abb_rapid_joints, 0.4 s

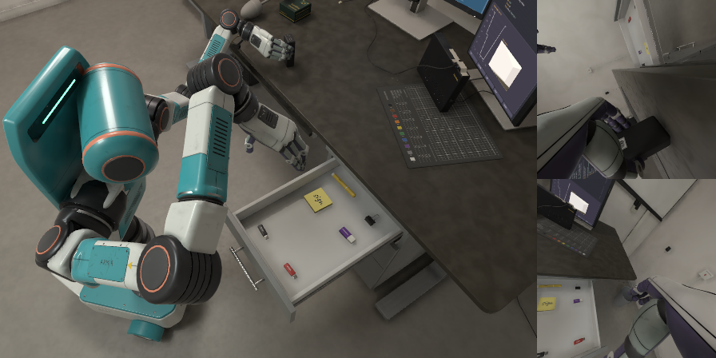R joints 135 12 -70 100 -94 109 -94, 478 70 555, 0 0 -100, 100 0 0, 93, tips 15 -10 122, 21 103 119, 4 105 123, -13 105 119, -28 101 98. L joints 9 46 76 82 92 -90 -132, 382 713 313, 83 44 -34, -46 89 0, 48, tips 15 -12 122, 21 -76 123, 4 -74 123, -12 -75 120, -28 -93 103. Torso joints 155. Camera 574 -411 1185, -13 54 -83, 98 22 -1
T_ROB_R: MoveAbsJ [135.2,12.4,-70.0,100.3,-94.3,109.3,-94.2], vmax, fine, tool0;
T_ROB_R: g_MoveTo 93.1;
T_ROB_R: Set_thumb [14.8,-9.7,122.0];
T_ROB_R: Set_index [21.3,103.4,119.1];
T_ROB_R: Set_middle [3.9,105.1,122.9];
T_ROB_R: Set_ring [-12.6,105.4,119.5];
T_ROB_R: Set_little [-28.4,101.5,98.4];
T_ROB_L: MoveAbsJ [8.5,45.7,75.6,82.2,91.6,-89.6,-132.4], vmax, fine, tool0;
T_ROB_L: g_MoveTo 48.4;
T_ROB_L: Set_thumb [15.0,-11.8,122.0];
T_ROB_L: Set_index [20.8,-76.2,122.9];
T_ROB_L: Set_middle [4.2,-74.2,123.2];
T_ROB_L: Set_ring [-12.3,-74.9,119.7];
T_ROB_L: Set_little [-28.1,-93.3,102.6];
Set_torso [155.4];

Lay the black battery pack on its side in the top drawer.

T_ROB_L: MoveAbsJ [8.5,45.7,75.6,82.2,91.6,-89.5,-132.4], vmax, fine, tool0;
T_ROB_L: g_MoveTo 29.3;
T_ROB_L: Set_thumb [17.2,-45.7,112.8];
T_ROB_L: Set_index [20.0,-58.5,119.8];
T_ROB_L: Set_middle [4.2,-63.9,120.0];
T_ROB_L: Set_ring [-12.4,-68.5,118.9];
T_ROB_L: Set_little [-28.0,-95.2,101.8];
